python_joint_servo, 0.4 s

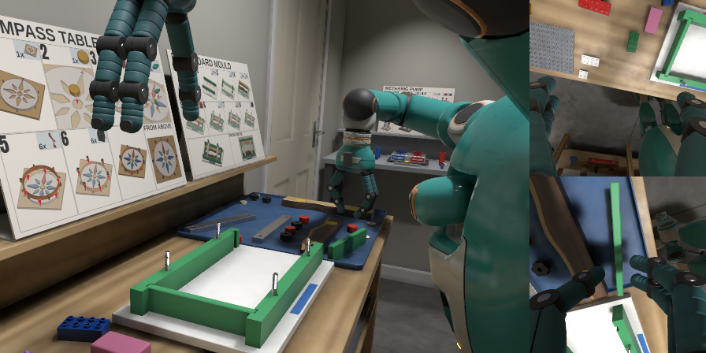R joints 62 90 -37 144 100 -91 -84, 289 -267 971, 0 0 -100, -91 41 0, 27, tips 0 -23 145, 12 21 147, -12 22 147. L joints 115 79 -66 83 -72 115 -54, 470 337 1200, 0 0 -100, 0 -100 0, 126, tips 0 75 145, 12 -74 147, -12 -74 147. Torso joints 461. Base. Camera 298 702 1218, 19 -96 -19, -98 -20 5
right.servo_j([1.082, 1.570, -0.642, 2.508, 1.739, -1.593, -1.475])
right.gripper.move(0.027)
right.move_thumb(0.000, -0.023, 0.145)
right.move_index(0.012, 0.021, 0.147)
right.move_middle(-0.012, 0.022, 0.147)
left.servo_j([2.000, 1.376, -1.159, 1.453, -1.249, 2.009, -0.947])
left.gripper.move(0.126)
left.move_thumb(0.000, 0.075, 0.145)
left.move_index(0.012, -0.074, 0.147)
left.move_middle(-0.012, -0.074, 0.147)
torso.move(0.461)
base.move(0.000, 0.000, 0.000)

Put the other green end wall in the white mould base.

right.servo_j([0.673, 1.238, -0.217, 2.513, 1.557, -1.921, -1.477])
right.move_thumb(0.000, -0.022, 0.145)
right.move_middle(-0.012, 0.021, 0.147)
left.servo_j([2.004, 1.379, -1.157, 1.454, -1.249, 2.013, -0.947])
torso.move(0.460)
